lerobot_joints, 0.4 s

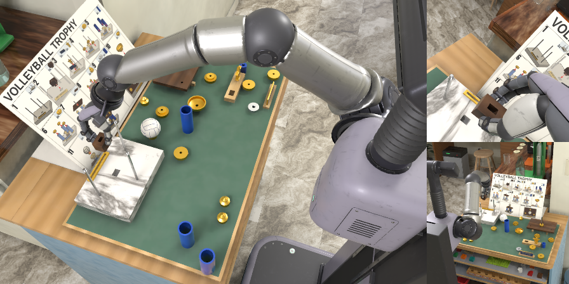R joints 135 -15 6 71 15 -36 10, 609 19 191, -20 21 -96, 98 1 -21, 21, tips 13 22 104, 20 56 105, 5 57 105, -9 36 47. Torso joints 747. Base. Camera 207 372 866, 19 -53 -83, -94 -33 -1
{"j1.pos": 134.6, "j2.pos": -14.6, "j3.pos": 5.6, "j4.pos": 71.0, "j5.pos": 15.1, "j6.pos": -35.5, "j7.pos": 10.2, "grip.pos": 27, "thumb_x.pos": 13.1, "thumb_y.pos": 22.2, "thumb_z.pos": 104.2, "index_x.pos": 19.7, "index_y.pos": 56.1, "index_z.pos": 105.4, "middle_x.pos": 5.3, "middle_y.pos": 56.5, "middle_z.pos": 104.7, "ring_x.pos": -8.6, "ring_y.pos": 36.0, "ring_z.pos": 46.5, "t1.pos": 747.1, "forward.pos": 0.0, "left.pos": 0.0, "turn_left.pos": 0.0}

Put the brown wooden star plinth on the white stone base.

{"j1.pos": 132.9, "j2.pos": -14.6, "j3.pos": 5.7, "j4.pos": 71.9, "j5.pos": 15.2, "j6.pos": -32.8, "j7.pos": 9.8, "grip.pos": 8, "thumb_x.pos": 14.7, "thumb_y.pos": 37.3, "thumb_z.pos": 100.1, "index_x.pos": 18.8, "index_y.pos": 48.1, "index_z.pos": 103.2, "middle_x.pos": 4.5, "middle_y.pos": 49.9, "middle_z.pos": 102.8, "ring_x.pos": -8.5, "ring_y.pos": 35.5, "ring_z.pos": 46.9, "t1.pos": 747.1, "forward.pos": 0.0, "left.pos": 0.1, "turn_left.pos": 0.0}
